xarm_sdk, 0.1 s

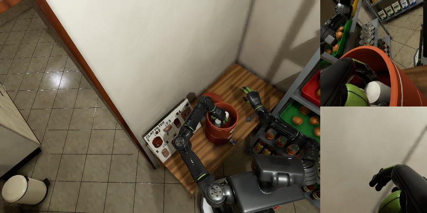R 621 -194 318, 81 13 -58, 57 9 82, 55, tips 15 12 125, 24 82 126, 6 82 125, -10 40 66, -21 39 60. L 485 29 278, 0 0 -100, 58 82 0, 38, tips 19 -20 124, 24 -73 125, 6 -75 125, -10 -41 57, -21 -41 52. Base. Camera -49 362 1645, 48 1 -88, -21 -97 -13
right.set_servo_cartesian([621.2, -193.8, 317.8, 125.1, -0.1, 98.7])
right.set_gripper_position(488)
right.move_thumb(15.0, 11.6, 124.6)
right.move_index(23.9, 81.8, 125.6)
right.move_middle(6.1, 81.8, 125.5)
right.move_ring(-10.2, 40.3, 65.9)
right.move_little(-21.2, 39.2, 59.7)
left.set_servo_cartesian([485.0, 29.2, 277.6, 179.8, -0.1, 144.8])
left.set_gripper_position(340)
left.move_thumb(18.8, -20.1, 124.5)
left.move_index(24.1, -72.5, 125.2)
left.move_middle(5.8, -74.5, 125.4)
left.move_ring(-10.0, -41.2, 57.1)
left.move_little(-21.5, -41.2, 51.5)
base.move(0.0, 0.0, 0.0)

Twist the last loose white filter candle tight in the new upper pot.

right.set_servo_cartesian([621.8, -194.8, 317.1, 125.1, -0.2, 98.7])
right.set_gripper_position(490)
right.move_thumb(15.1, 11.0, 124.6)
right.move_index(23.9, 81.6, 125.6)
right.move_middle(5.9, 81.1, 125.5)
right.move_little(-20.8, 39.3, 59.8)
left.set_servo_cartesian([487.3, 26.8, 278.3, 179.9, -0.2, 135.8])
left.set_gripper_position(221)
left.move_thumb(18.8, -19.1, 124.5)
left.move_index(24.1, -71.5, 125.2)
left.move_middle(5.8, -73.5, 125.4)
left.move_ring(-9.0, -40.2, 58.1)
left.move_little(-20.9, -40.6, 51.9)
base.move(-0.1, 0.0, 0.0)
